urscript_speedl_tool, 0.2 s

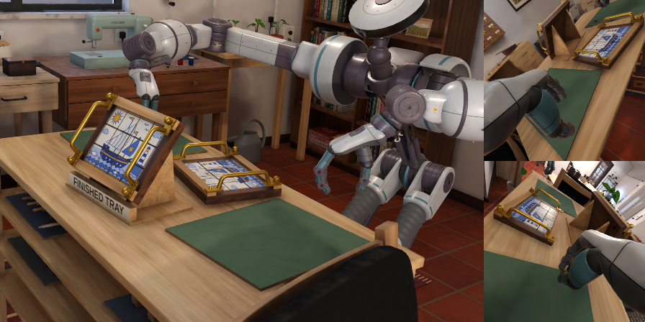R -255 588 2007, -4 100 -4, 28 -2 -96, 7, tips 21 41 154, 30 68 154, 6 69 155. L 294 572 1539, 0 100 0, 100 0 4, 66, tips 21 -15 153, 30 -101 155, 5 -101 154. Base. Camera 693, 2 32 95, 100 -8 0

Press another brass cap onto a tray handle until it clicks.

speedl(in_tool([0.087, 0.180, 0.001, 0.01, -0.03, -0.02]), a=5) # right
rq_move(255) # right
set_thumb([0.000, 0.000, 0.000]) # right
set_index([0.000, 0.000, 0.000]) # right
set_middle([0.000, 0.000, 0.000]) # right
speedl(in_tool([0.000, 0.000, 0.000, 0.00, 0.00, 0.00]), a=5) # left
rq_move(114) # left
set_thumb([0.000, 0.000, 0.000]) # left
set_index([0.000, 0.000, 0.000]) # left
set_middle([0.000, 0.000, 0.000]) # left
set_base([0.000, 0.000, 0.00])
